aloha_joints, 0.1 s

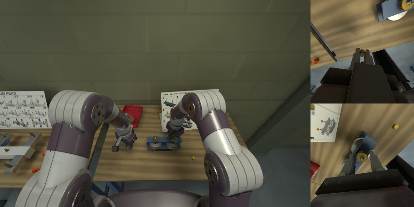R joints -10 27 32 89 0 30 -121, 452 -117 130, 0 0 -100, -76 -65 -1, 43. L joints -9 9 36 108 0 27 -21, 375 141 174, 1 0 -100, -50 -87 0, 16. Torso joints 805. Base. Camera 25 -1 835, 72 -1 -70, -1 -100 0
[-0.152, 0.149, 0.633, 1.884, 0.003, 0.466, -0.372, 0.17, -0.180, 0.478, 0.567, 1.560, 0.007, 0.532, -2.107, 0.46, 0.805, 0.000, 0.000, 0.000]

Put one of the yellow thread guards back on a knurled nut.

[-0.152, 0.149, 0.633, 1.884, 0.003, 0.467, -0.372, 0.01, -0.179, 0.476, 0.568, 1.560, 0.012, 0.531, -2.609, 0.46, 0.805, 0.000, 0.000, 0.000]
